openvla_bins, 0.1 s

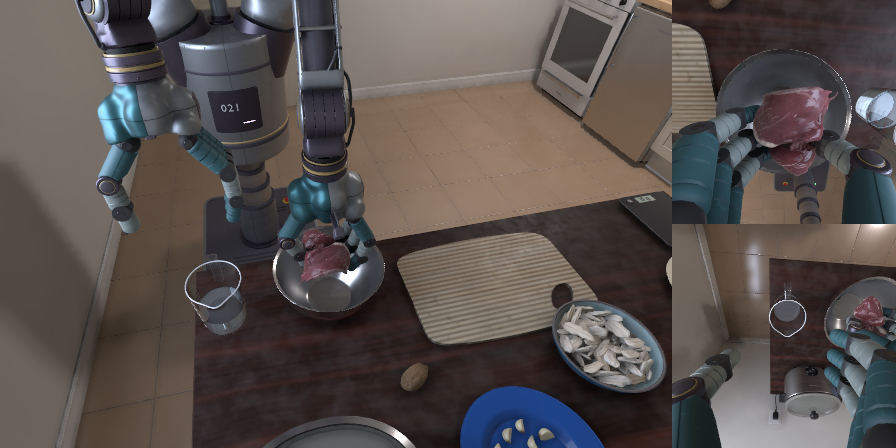R -284 -26 730, 6 84 54, 96 -20 21, 152, tips 0 -91 232, 37 89 235, 0 89 235, -37 89 235. L -19 65 900, 1 71 70, -97 16 -16, 57, tips 0 53 232, 37 -45 235, 0 -32 235, -37 -21 236. Camera 1597, 0 -72 -70

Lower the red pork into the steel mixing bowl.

128 128 128 128 128 128 193 128 128 128 128 128 128 128 128 128 128 128 128 128 136 136 128 128 128 52 128 128 128 128 128 128 128 128 128 128 128 128
